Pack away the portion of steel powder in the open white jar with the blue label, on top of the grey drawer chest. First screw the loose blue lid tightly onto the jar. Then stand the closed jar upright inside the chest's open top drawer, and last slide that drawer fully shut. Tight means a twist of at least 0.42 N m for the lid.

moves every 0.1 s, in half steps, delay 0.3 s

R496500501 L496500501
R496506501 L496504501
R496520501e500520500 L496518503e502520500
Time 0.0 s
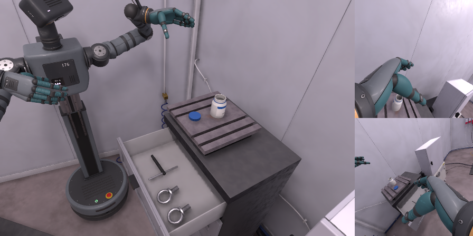C540 R403605418553552567580496440096t515488623i521606624m504606625r487607622l472604602e334645401 L508573476558539428419537455096t515512623i521394624m504394625r487393622l472396602e464605552

R496534501e502536500 L496534503e500536500
R498544500e500544500 L496544501e502546500
R498542500e500544502 L496544501e502546498
R496536501e502538500 L496536503e500538500
R496522503e504524497 L496520503e496520501
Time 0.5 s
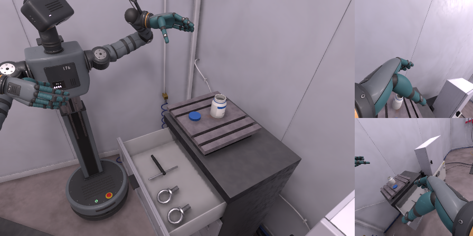C540 R403611418553552567580496440096t515488623i521606624m504606625r487607622l472604602e334650401 L508578476558539428419537455096t515512623i521394624m504394625r487393622l472396602e465609552

R496506503
hold
hold
hold
hold
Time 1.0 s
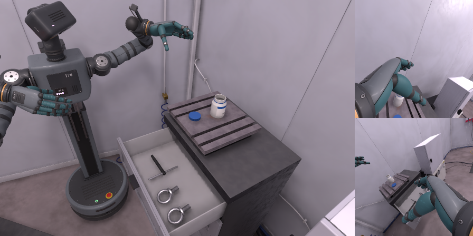C540 R403618418553552567580496440096t515488623i521606624m504606625r487607622l472604602e334657400 L508585476558539428419537455096t515512623i521394624m504394625r487393622l472396602e464617552

L505508503502496500500
L515516503504492499500
L529530504508488500500
L544542505511482502500
L556554505513476501500
L564562503513474503500e512492479
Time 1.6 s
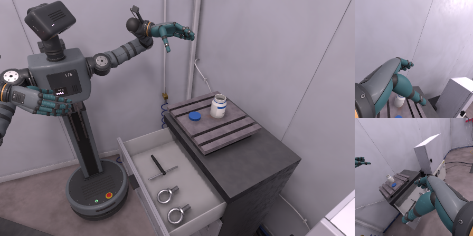C540 R403618418553552567580496440096t515488623i521606624m504606625r487607622l472604602e334657400 L510587476560540431420538453096t515512623i521394624m504394625r487393622l472396602e465617552

L563568499509474506500e517496474
L558572494502476512500e522502469
L552574487495482515500e520496467
L550578486490484518500e514488471
L545578489486486519500e511488473
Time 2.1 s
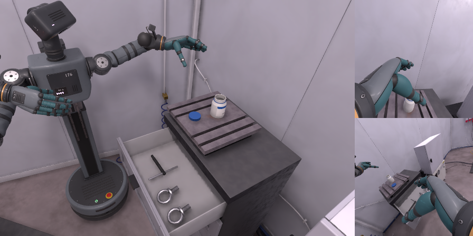C540 R403618418553552567580496440096t515488623i521606624m504606625r487607622l472604602e334657401 L527603477571549450430541441096t515512623i521394624m504394625r487393622l472396602e468617548

L540576494486490519500
L527560505489494515500
L516546517490496510500
L510538520491498506500
L510536518493500506500
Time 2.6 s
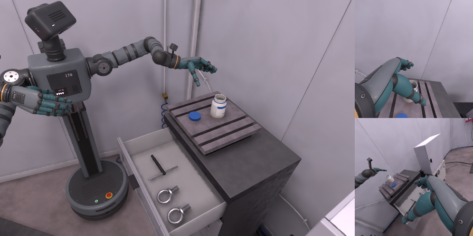C540 R403618418553552567580496440096t515488623i521606624m504606625r487607622l472604602e334657400 L541625474569557455434522428096t515512623i521394624m504394625r487393622l472396602e472617540

L507538523493502506500
L507542533493502506500
L506542540495500505500
L504540540493502504500
L507546543491502504500
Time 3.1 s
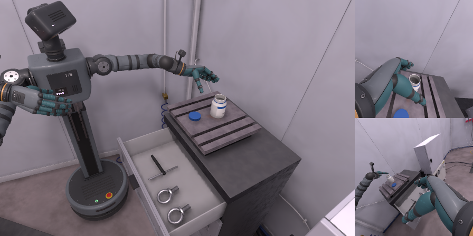C540 R403618418553552567580496440096t515488623i521606624m504606625r487607622l472604602e334657400 L546637478564558450434511426096t515512623i521394624m504394625r487393622l472396602e474642538

L509546543491502504500
L505534534495502503500
L500518520
L498506509498500500500
hold
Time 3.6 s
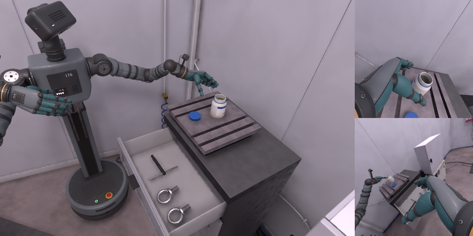C540 R403618418553552567580496440096t515488623i521606624m504606625r487607622l472604602e334657400 L548649489561557445432502427096t515512623i521394624m504394625r487393622l472396602e467663539

hold
hold
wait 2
L494496501
hold
hold
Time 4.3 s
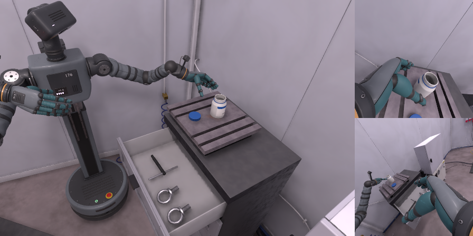C540 R403618418553552567580496440096t515488623i521606624m504606625r487607622l472604602e334657400 L549652492560557444431500427096t515512623i521394624m504394625r487393622l472396602e465666539

hold
L501504496
L508510490
L521520481
L529530472
L532534467
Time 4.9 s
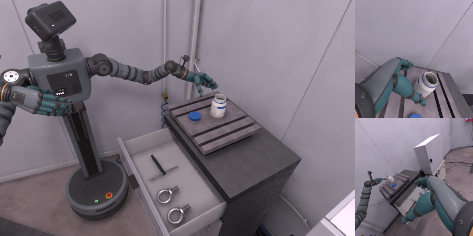C540 R403618418553552567580496440096t515488623i521606624m504606625r487607622l472604602e334657400 L549652491560557444431500427096t515512623i521394624m504394625r487393622l472396602e465666539

L534536466500498500500
L530532469e516488478
L522522477
L513514485
L506508491
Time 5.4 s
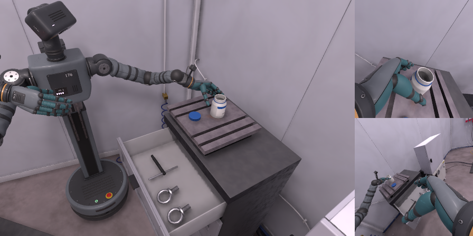C540 R403618418553552567580496440096t515488623i521606624m504606625r487607622l472604602e334657400 L557661483560558444432500427096t515512623i521394624m504394625r487393622l472396602e468664535

hold
hold
Lt500498501i500502501m500503500r500503500l500502501
Lt500496501i500505501m500505500r500505500l500503502
Lt500496501m500505500r500505500
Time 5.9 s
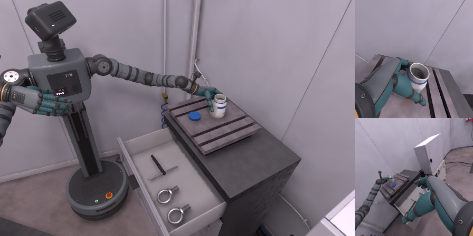C540 R403618418553552567580496440096t515488623i521606624m504606625r487607622l472604602e334657400 L562665479560557444432500427096t515512623i521394624m504394625r487393622l472396602e470663531

Lt500494501i500506500m500505500r500505500
Lt500494500i500505500m500505500r500505500l500503502
Lt500495500i500505500m500505500r500505500l500504502
Lt500496500i500505500m500505500r500505500
Lt500495500i500505500m500505500r500505500
Lt500495500i500505500m500505500r500505500l500502501
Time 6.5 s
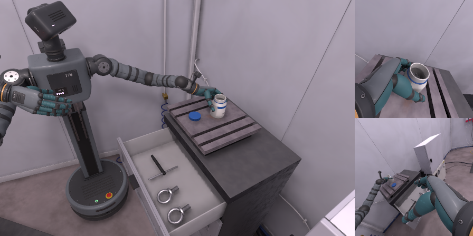C540 R403618418553552567580496440096t515488623i521606624m504606625r487607622l472604602e334657400 L562665479560557444432500427086t515503625i521403625m504402625r488402622l472400605e470663531

Lt500495500i500505500m500505500r500505500
Lt500495500i500505500m500505500r500505500l501502501
Lt500495500i500505500m500505500r500505500l501504501
Lt500495500i500501500m500505500r500505500l500504502
L496498501t500496500m499500500r500505500l500502501
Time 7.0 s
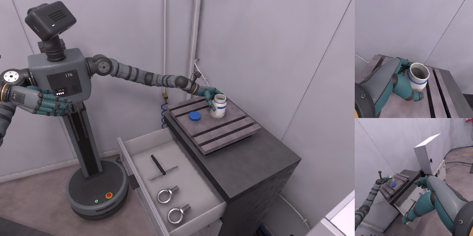C540 R403618418553552567580496440096t515488623i521606624m504606625r487607622l472604602e334657400 L562665479560557444432500427072t515497624i521411625m504410625r488409622l472404606e470663531

Lt500493500i500505500m500502500r500505500l500506502
Lt501477498i500514500m500506499r500503500l500509501
Lt502462493i499522498m501511498r500505500
Lt503458491i499523498m500512499r500506500l500503500
Lt503458490i499524497m500514498l500501500
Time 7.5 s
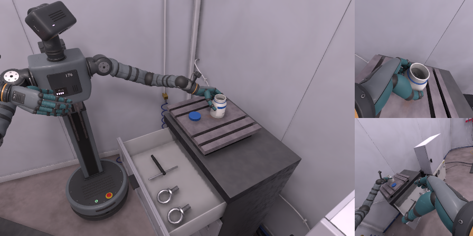C540 R403618418553552567580496440096t515488623i521606624m504606625r487607622l472604602e334657400 L562665479560557444432500427066t515493624i521413625m504412625r488414622l473410609e470663531

Ll500502500
Li499525497
L496492501
L494484501
L487468499
L480454494
L476446491
L472448493
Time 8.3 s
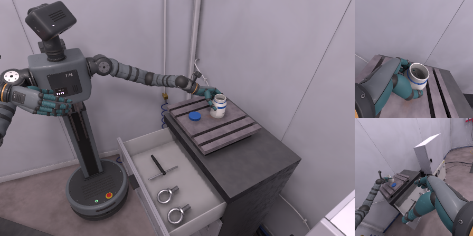C540 R403618418553552567580496440096t515488623i521606624m504606625r487607622l472604602e334657400 L562665479559558444432500427062t515491625i521414625m503413625r487414622l472418609e471662531

R494500501 L476460495
L485474497
L492488500e502492500
L494490501e502492502
hold
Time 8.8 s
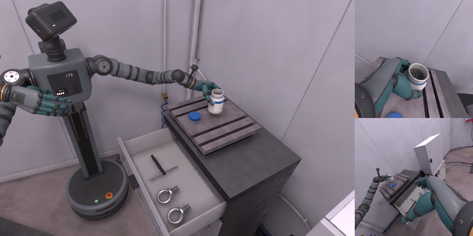C540 R403618418553552567580496440096t515488623i521606624m504606625r487607622l472604602e334657400 L557655476560557444432500427062t513491625i520415625m503413625r487414622l472418609e472660530

Lt506458489i500524497
hold
hold
L495492503
hold
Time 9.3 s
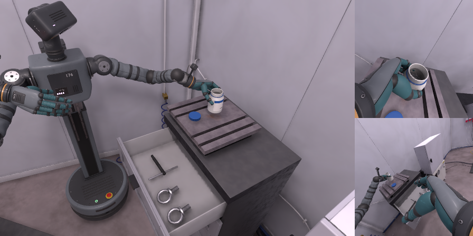C540 R403618418553552567580496440096t515488623i521606624m504606625r487607622l472604602e334657401 L557654476560557444432500427062t514491625i521415625m503413625r487414622l472418609e472659531

hold
L485490497500504500500
L475488487500508500500
L457486472500514500500
L444486458500518500500
L432488449500524500500e498506498
L422492440500528500500t507458489e496506501
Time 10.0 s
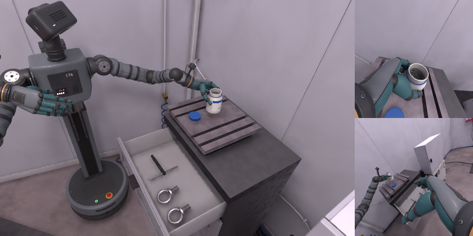C540 R403618418553552567580496440096t515488623i521606624m504606625r487607622l472604602e334657401 L553653473557558442429500430062t514491624i521415625m503413625r487414622l472418609e472659531

L418496439502528500500e498508498
L418500439502530500500e499508494
R498510500502502498500 L420502441500530500500e498510492
R499524496501506496500 L419504443500530500500e498510490
R498544492503510495500 L417506446500530500500e498510488
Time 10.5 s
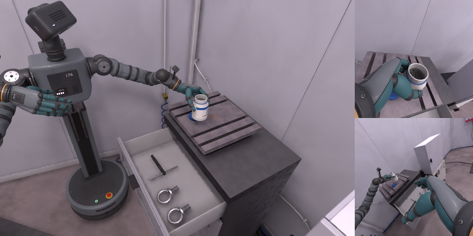C540 R403618418553552567580496440096t515488623i521606624m504606625r487607622l472604602e333657401 L534653457542558430414501449062t515491625i521415625m503413625r487414622l472418609e471661531

R500562490507514493500 L416510448500528500500e497512486
R503578487508518490500 L416516450500528500500e495516487
R505588485508520488500 L417522452500528500500e493518487
R507592484510520488500 L419530455500528502500e491522487
R507594484510520490500 L420536457500528502500e489524488
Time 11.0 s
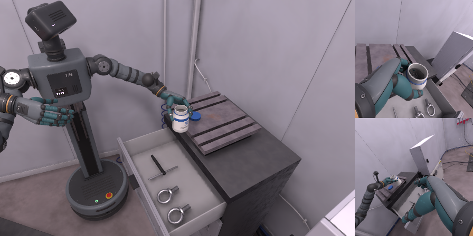C540 R405629415562546564574494433096t515488623i521606624m504606625r487607622l472604602e329668406 L511656440521559422403501474062t515491625i521415625m503413625r487414622l472418609e470665529

R505594483508522490500 L418538460500528500500e485526489
R505594485508522488500 L417538462500526500500e485526487
R507594484510522488500 L415538464500526500500t504458489m502514498r501506499e485526485
R507594484510522490500 L415536464500526500500e482526483
R507594484510520490500 L414536467500528500500e482526483
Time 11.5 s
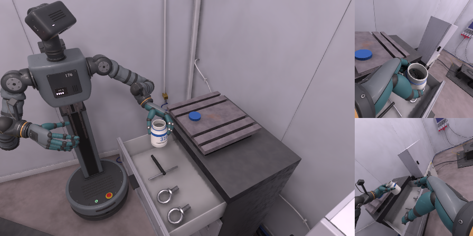C540 R408655410578533553558493419096t515488623i521606624m504606625r487607622l472604602e321690430 L488667427500559419400500500062t516491625i521415625m503413625r487414622l472418609e467671526

R507594484508520490500 L414538467500528500500e480526482
R507594486508522490500e491504557 L414540469500526500500e479526480
R507590486510522488500e488500541 L412536469500526500500e477524478
R505582487508520490500e490498522 L410536471502526502500e477524478
R504570489507516493500e496500509 L412536471500526502500e477522476
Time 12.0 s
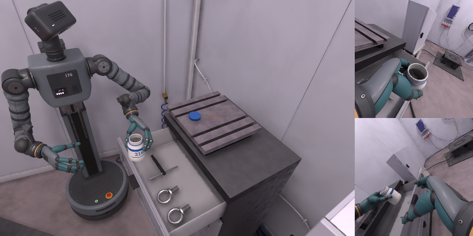C540 R411680405590520538540496408096t515488623i521606624m504606625r487607622l472604602e320698456 L464679417479559422403500526062t515491624i521415625m503413625r487414622l472418609e461679522

R502550491505512495500e498500502 L423532475500524500500e481520479
R501530496504508497500e500500498 L435526481500520500500e484516481
R500514498 L452514487500514500500e489510484
L470508494500508500500e494504489
L487500499e501500494
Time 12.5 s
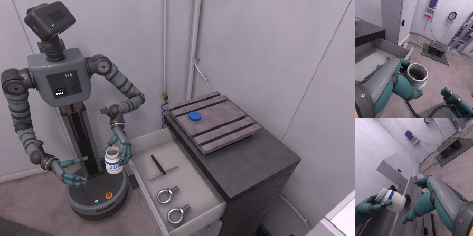C540 R413699401596511525525500403096t515488623i521606624m504606625r487607622l472604602e317698463 L441691409462560430412499547062t515491624i521415625m503413625r487414621l472418609e454686516

L496496501500502500500
hold
hold
hold
L499494504
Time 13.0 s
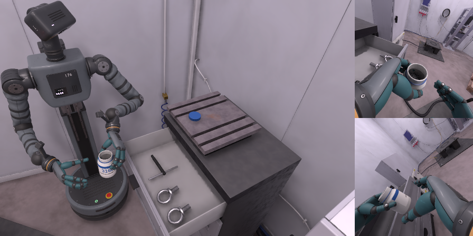C540 R413700401596511525525500403096t515488623i521606624m504606625r487607622l472604602e317698462 L435693407458560432415499553062t515491624i521415625m503413625r487414621l472418609e452688514

R496498503
R496496503500500498500
hold
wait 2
R507498507498500500500
R518498509496500503500
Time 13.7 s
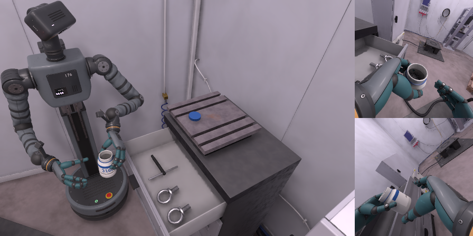C540 R413700401596510525525500403096t515488623i521606624m504606625r487607622l472604602e317698463 L435693407457560432415499553062t515491624i521415625m503413625r487414621l472418609e453687514

R533500512495500505500e516504489
R546502517495500505500e521504481
R555502517495500503500e529504482
R557504519495500503500e536504485
R550504516e534504489
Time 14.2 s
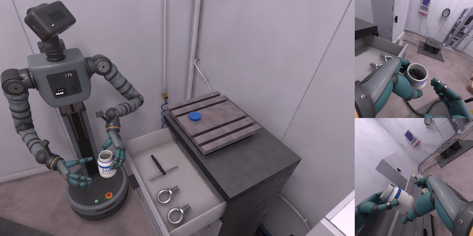C540 R419700403596513524525498403096t515488623i521606624m504606625r487607622l472604602e319698462 L435693407457560432415499552062t515491624i521415625m503413625r487414621l472418609e453687514

R539504512e534504495
R526504509e529504500
R516502507e521502502
Re510500500 Li498524496
hold
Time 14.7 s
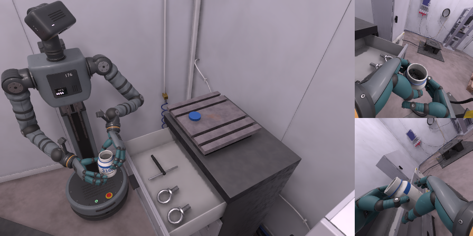C540 R433701406596516524525495403096t515488623i521606624m504606625r487607622l472604602e327700459 L435693407457560432415499552062t515491624i521415625m503413625r487414621l472418609e453687514

R498500500
Rt500504501i500495501m500495500r500495500l500497502
hold
Ri500495501m500495500r500495500l500497502
Rt500507500i500494500m500495500r500495500l500496502
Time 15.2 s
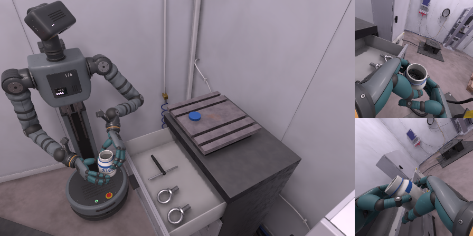C540 R435702407596516524525495403096t515488623i521606624m504606625r487607622l472604602e330700460 L435693407457560432415499553062t515491624i519415625m503413625r487414621l472418609e453687514

Rt500506500m500495500r500495500
Rt500505500i500496500m500495500r500495500l500497501
Rt500505500i500495500m500495500r500495500l500499501
Rt500506500i500495500m500495500r500495500
Rt500506500m500495500r500495500l501496502
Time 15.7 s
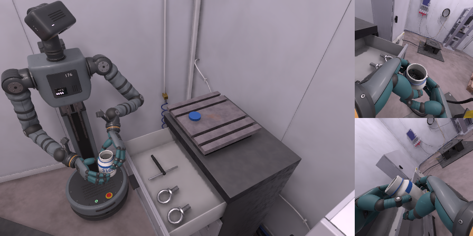C540 R435702407596516524525495403084t515497624i521595625m504597625r488598622l472598605e330700460 L435693407457560432415499553062t515491624i519415625m503413625r487414621l472418609e453687514

Rt500506500i500495500m500495500r500495500l500499500
Rt500506500i500495500m500495500r500495500l500498501
Rt500505500i500495500m500495500r500495500l500495502
Rt499500500i500501500m500495500r500495500l500494502 Lt504455487i501527496m501517498l500504500
Rt500508500i500496500m500498500r500495500l500492502
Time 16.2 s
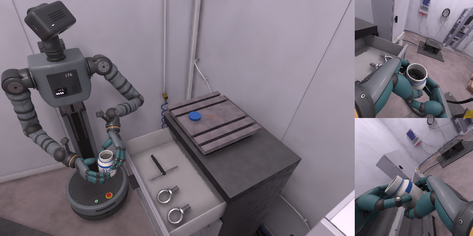C540 R435702407596516524525495403069t515505624i521589625m504590625r488590622l472595607e330700460 L435693407457560432415499553062t515491624i519415625m503413625r487414621l472418609e453687514

Rt501525498i500487500m500494499r500497500l500494501
Rt502540493i500479499m500490499r500495500
Rt503545490i499477497m500488498r500494500l500498500
Ri499477497r500494500
Rt503544489i499476497m500487498l500498500
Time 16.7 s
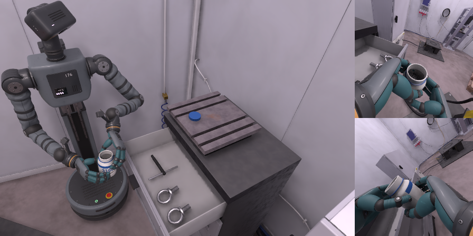C540 R435702407596516524525495403065t515507624i521587625m504587625r488587622l472585610e330700460 L435693407457560432415499552062t514491624i520415625m503413625r487414621l472422609e453687514

Ri500475497
Rt503545488m500486498l500498499
hold
Rt503545488i499474496m501485498l500498500
hold
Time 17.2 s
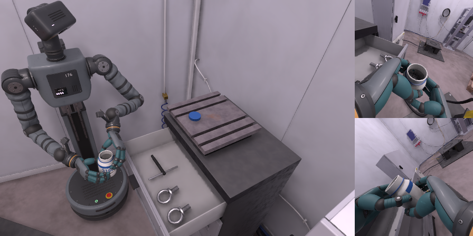C540 R435702407596516524525495403063t516509624i521587625m504587625r487587622l472583610e330700460 L435693407457560432415499552062t514491624i520415625m503413625r487415621l472422609e453687514

R496498501
hold
R496498499
hold
hold
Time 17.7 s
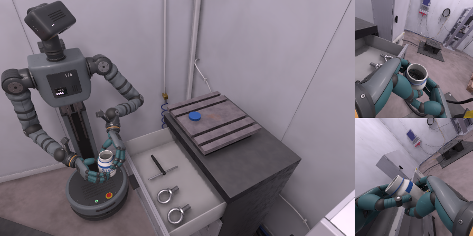C540 R435702407596516524525495403062t516509624i521586625m504587625r487587622l472580609e330700460 L435693407458560432415499552062t515491624i520415625m503413625r487415621l472422609e453687514

hold
hold
Rt503546487i500473496m500484497l500499500
hold
hold
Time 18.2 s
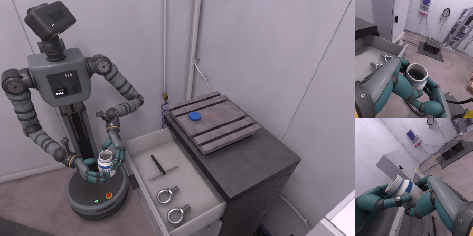C540 R434702407596516524525495403062t516509625i521586625m504586625r487586622l472580609e330700460 L435693407458560432415499552062t515491624i520415625m503413625r487415621l472422609e452688514

hold
hold
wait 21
L498498502t503454488l500501500
Lt502464494i500520499m501511499r501501501l500496500
R496498501 Lt500492502i500500503m501496501r501490502l500484498
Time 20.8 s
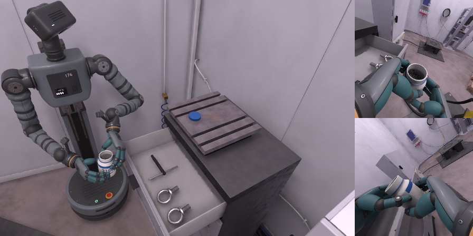C540 R434702407596516524525495403062t516509625i521586625m504586625r487586622l472579609e330700460 L435693407458560432415499552062t515491625i520415625m503413625r487415621l472422609e452688514

L498496502t500515500i501483500m501484500r500484501l500476494
Lt500522498i501483499m501482499r500481499
Lt501524496i501482496m500484499
Lt500512497i500492498m500493499l500497498
Rr501495500l500499500 L496504503500500500500t500503499i500497499m500498500l500498499
